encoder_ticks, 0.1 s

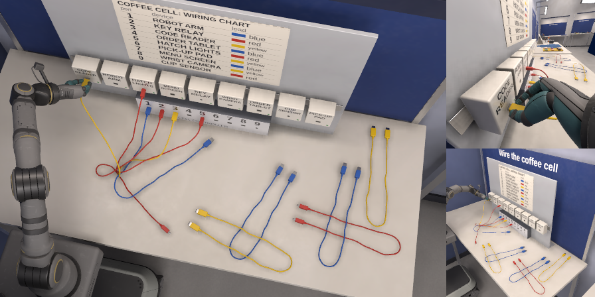R joints -5 38 25 76 104 -71 -14, 644 58 192, 74 -5 -67, -10 -99 -3, 6, tips 13 26 104, 13 51 106, 6 38 52. Torso joints 507. Base. Camera -84 -543 1755, 36 8 -93, 21 -98 0
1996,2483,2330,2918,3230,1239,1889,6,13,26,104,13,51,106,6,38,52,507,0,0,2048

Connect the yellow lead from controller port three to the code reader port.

1995,2485,2329,2916,3229,1240,1889,7,13,26,104,13,52,105,6,38,52,507,0,0,2048
